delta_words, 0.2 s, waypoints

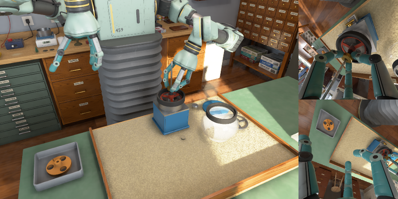R -185 257 595, 0 100 0, 92 0 39, 82, tips 0 -101 137, 20 12 146, -20 11 146. L 77 422 732, -43 89 -17, 82 47 33, 24, tips 0 17 145, 19 -12 146, -18 -9 145. Base. Camera 1393, -2 55 84, 100 3 0

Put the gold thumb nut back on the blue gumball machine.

R right 0 close 1t500500500i500500500m500499499 L right 1 down 1 near 2 cw 29 close 15t500493497i488509494m512505495 B500500500
